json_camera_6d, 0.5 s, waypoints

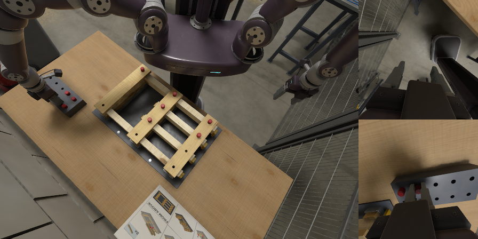R -554 -88 750, -7 35 93, -77 -62 18, 16. L 465 -93 726, -7 35 93, -96 -27 3, 69. Base. Camera 768, 7 -35 -93
{"right": {"position": [-0.554, -0.088, 0.750], "rotation": [-0.640, 0.702, -0.311, -0.765, -0.618, 0.179], "gripper": 0.016}, "left": {"position": [0.465, -0.093, 0.726], "rotation": [-0.264, 0.896, -0.356, -0.962, -0.272, 0.029], "gripper": 0.069}, "base": [0.000, 0.000, 0.000]}

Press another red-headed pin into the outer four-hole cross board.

{"right": {"position": [-0.535, -0.111, 0.675], "rotation": [-0.641, 0.700, -0.316, -0.764, -0.620, 0.176], "gripper": 0.000}, "left": {"position": [0.466, -0.093, 0.726], "rotation": [-0.264, 0.896, -0.357, -0.962, -0.273, 0.028], "gripper": 0.069}, "base": [0.000, 0.000, 0.000]}
